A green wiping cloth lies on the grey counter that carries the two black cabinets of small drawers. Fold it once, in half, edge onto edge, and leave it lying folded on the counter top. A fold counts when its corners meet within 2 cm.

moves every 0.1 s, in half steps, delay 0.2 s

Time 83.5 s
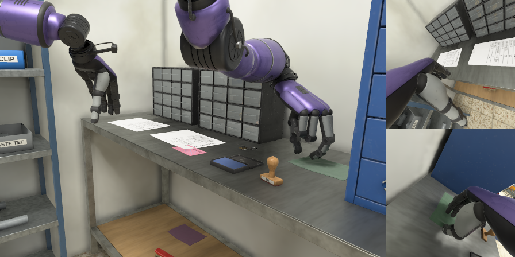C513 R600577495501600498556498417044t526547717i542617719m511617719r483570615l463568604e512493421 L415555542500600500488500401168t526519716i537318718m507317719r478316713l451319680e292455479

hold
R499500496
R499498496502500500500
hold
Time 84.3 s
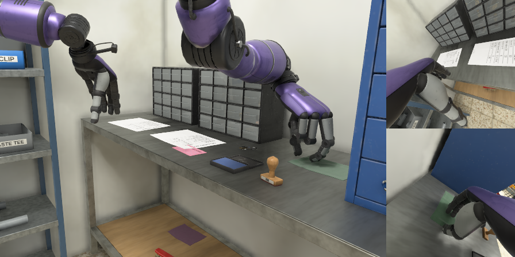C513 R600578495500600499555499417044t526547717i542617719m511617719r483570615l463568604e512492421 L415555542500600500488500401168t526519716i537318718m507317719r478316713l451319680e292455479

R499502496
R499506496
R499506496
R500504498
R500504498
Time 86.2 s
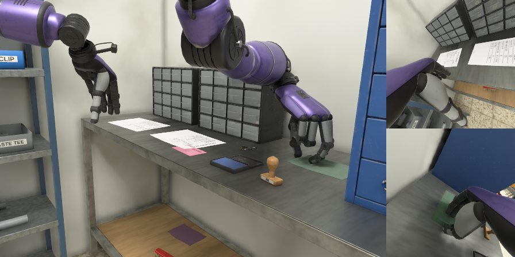C513 R600580495500600500555500417034t526553716i541613718m511613718r483570612l463569601e512492421 L415555542500600500488500401168t526519716i537318718m507317719r478316713l451319680e292455479

Rt500503500i500498500m500498500r500501495l501501496
R496508497t500503500i500498500r500501495l501501496
Rt500505499i500496500m500496499r500501495l500501496
Rr500501495l500501496
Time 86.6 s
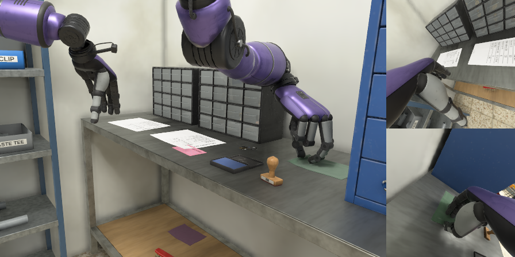C513 R600580495501600499555499417023t527560715i541609718m511610718r483571606l463570596e512492422 L415555542500600500488500401168t526519716i537318718m507317719r478316713l451319680e292455479

Rt500505499i500497500m500497500r499501496l500501496
Rm500498500r499502497l500501497
Rt500504500i500498500m500497500r499502498l500501498
R498508498r499503498l500501499
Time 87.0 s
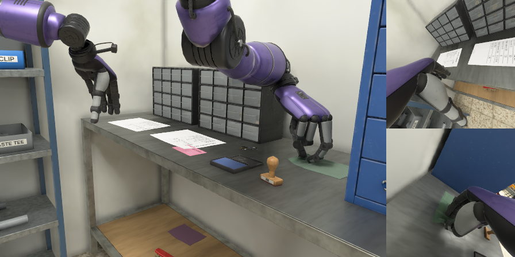C513 R600581495501600499555498417014t527566714i540605717m511606717r483572600l462572590e512492422 L415555542500600500488500401168t526519716i537318718m507317719r478316713l451319680e292455479

R499510496t500504500i500498500m500497500
hold
Ri500498501m500497500
hold
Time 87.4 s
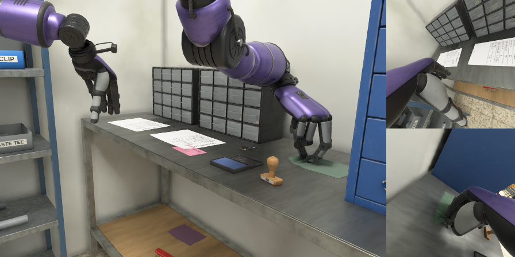C513 R600581495501600499555498417008t527569714i540602717m511603717r482575598l461573589e512491422 L415555542500600500488500401168t526519716i537318718m507317719r478316713l451319680e292455479

Rt500502500i500498501m500498500
hold
Rt500502500i500499500m500498500
hold
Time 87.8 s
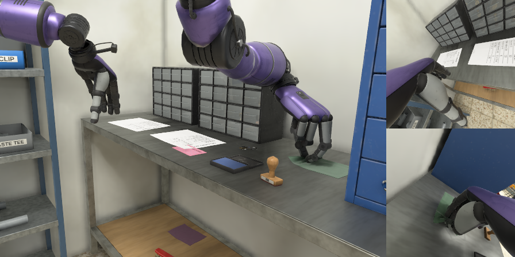C513 R601581495501600499555498417002t527571714i540599717m511600717r482575598l461573589e512492422 L415555542500600500488500401168t526519716i537318718m507317719r478316713l451319680e292455479

R496508497t500503499i500499500m500497499
Ri500499500
R496510497t501506498i500497500m500496499
Rt501507498
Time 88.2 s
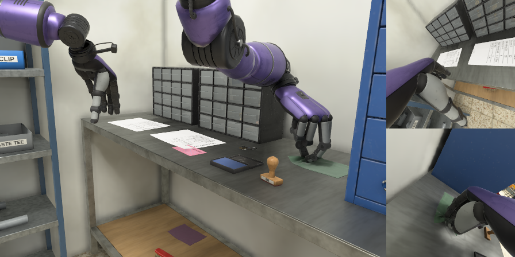C513 R601581495501600499555498417000t527574714i540596717m511598716r482575598l461573589e512492422 L415555542500600500488500401168t526519716i537318718m507317719r478316713l451319680e292455479

Rt501509497i500496499m500496499
R497508495t501509497i500495499
Rt501509497m500496499
R499510496t501510497
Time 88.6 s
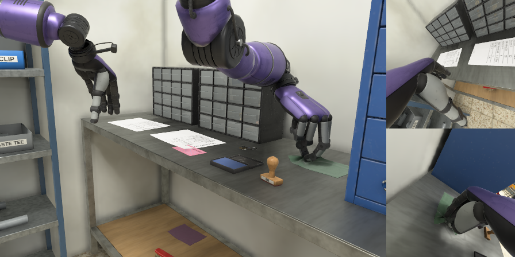C513 R600581495501600499555498417000t527575713i540595717m511595716r482575598l461573589e512492422 L415555542500600500488500401168t526519716i537318718m507317719r478316713l451319680e292455479

hold
Ri499495498m499496498
R498510498t501511496
hold
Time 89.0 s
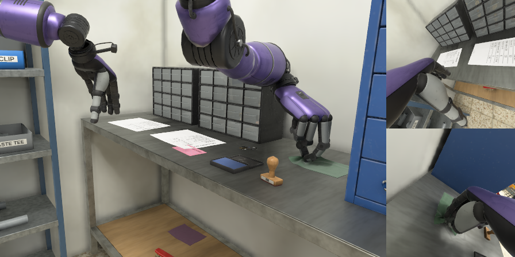C513 R600581495501600499555498417000t527576714i541594717m510594716r482575598l461573589e512492422 L415555542500600500488500401168t526519716i537318718m507317719r478316713l451319680e292455479

hold
hold
hold
Rm500496499
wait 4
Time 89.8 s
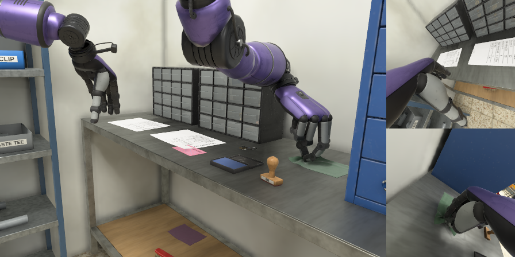C513 R600581495501600499555498417000t527576714i541595717m510593716r482575598l461573589e512491422 L415555542500600500488500401168t526519716i537318718m507317719r478316713l451319680e292455479

Ri499494499
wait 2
Rt501511497m500497499
R499498496500500500500
R499494496i499494498m500497499
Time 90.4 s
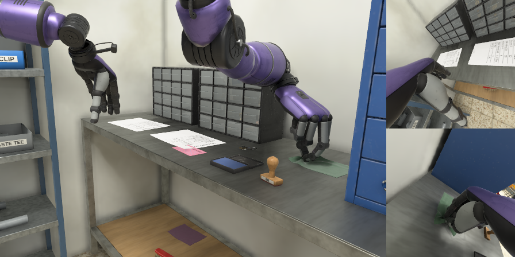C513 R601580495501600499555498417000t527576714i541594718m510592716r482575598l461573589e512492422 L415555542500600500488500401168t526519716i537318718m507317719r478316713l451319680e292455479

R498490498t502511496i498493497m500496498
R498480498500500502500i498493498
R499466496
R501456494
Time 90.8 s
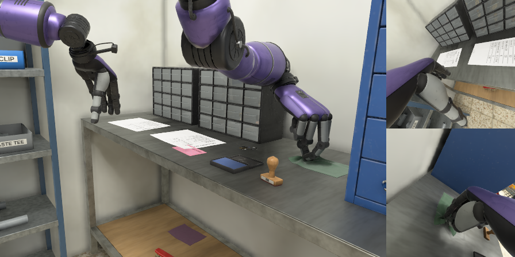C513 R600579495501600499555498417000t527579714i541594718m511592716r482575598l461573589e512492421 L415555542500600500488500401168t526519716i537318718m507317719r478316713l451319680e292455479

R501450494m500495498
R501440494500498500500t499489504i501502501m500504503r500499503l501498503
R501450494t499493504i501498501m500500503r501496518l502495515
R499476494i500497500m500499502
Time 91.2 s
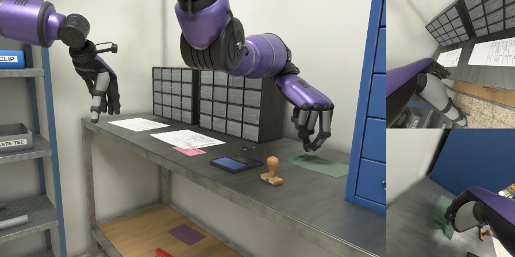C513 R600570494501600499556499417000t527579714i541594719m511592717r482575598l461573589e512493420 L415555542500600500488500401168t526519716i537318718m507317719r478316713l451319680e292455479

Rt501500500i500498499m500499499r500498511
Rt501511496i499494498m500495497r499500498l500501499
Rt502519493i498491497m500491496r500500495l501501495
R498496498t502518494r500500495
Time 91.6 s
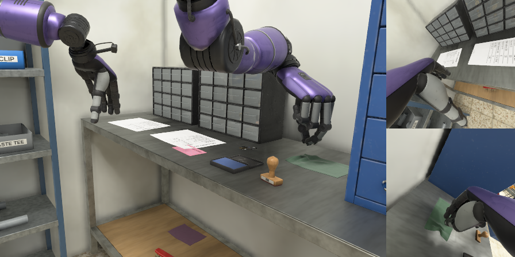C513 R601565494501600499556499417000t527573717i541592719m511592718r483570615l463569603e511494419 L415555542500600500488500401168t526519716i537318718m507317719r478316713l451319680e292455479

Rt501510497i499495498m499496498r500500495l502501496
Rt500503500i499499500m499499500r500501495l501501496
Rt500499500i500501500m500501500r500501495l500501496
R501496492t500497500i500503501m500503501r500500497 L498498498
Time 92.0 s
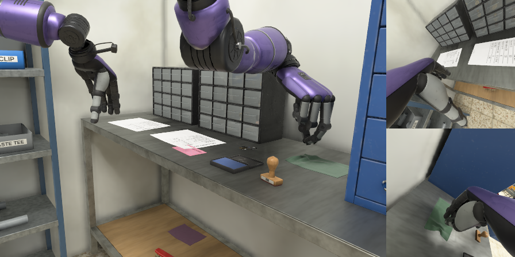C513 R600565494501600499556498417000t526574717i541591719m510591718r483571608l463570597e512493420 L415555542500600500488500401168t526519716i537318718m507317719r478316713l451319680e292455479

R506496487t500487501i501512501m500511501r500500503l501499503
R513498478t500480501i501520501m500515500r500500508l501498507
R520500471t500475501i500522500m500522500l500499506
R525502465t500482500i499515499m500519500r499501505l499500505
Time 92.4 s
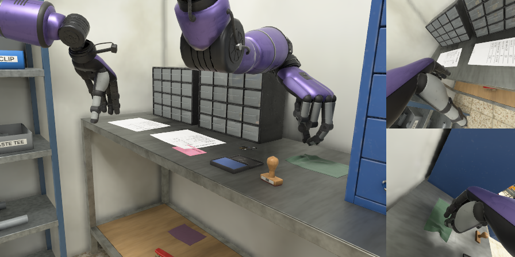C513 R601565493501600499556498417007t526565718i542599720m511598719r483570608l463570597e512494419 L415555542500600500488500401168t526519716i537318718m507317719r478316713l451319680e292455479

R525504463502498500500i499509500r499500503l500500503
R523506463i500504500
R523510465l501499501
R523510467500500500500
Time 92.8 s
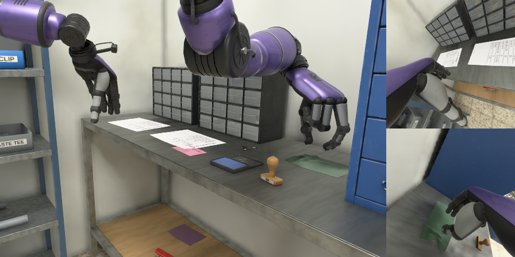C513 R607566485501600500557500418050t526544718i541620720m511620719r482571615l462569604e514498413 L415555542500600500488500401168t526519716i537318718m507317719r478316713l451319680e292455479

R523514467
R523514467
R521518467
R519522468500498500500
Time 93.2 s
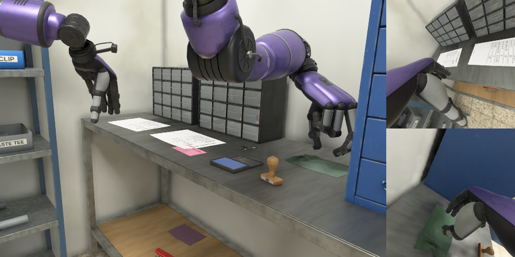C513 R612569479500600500557500418051t526543718i541620719m511620719r482570615l463568604e516499409 L415555542500600500488500401168t526519716i537318718m507317719r478316713l451319680e292455479

R518526472
R516526476
R511524481
R506520487
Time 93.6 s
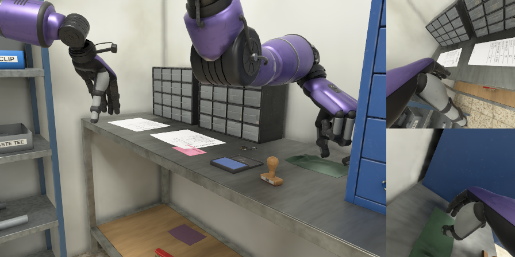C513 R616574474500600500558500419051t526543718i541620719m511620719r482570615l463568604e518501405 L415555542500600500488500401168t526519716i537318718m507317719r478316713l451319680e292455479

R503514492
R501508496
hold
R498500498
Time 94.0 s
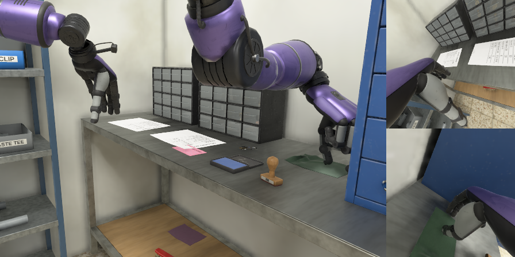C513 R618579471500600500558500418051t526543718i541620719m511620719r482570615l463568604e518501403 L415555542500600500488500401168t526519716i537318718m507317719r478316713l451319680e292455479

hold
hold
hold
R498502498
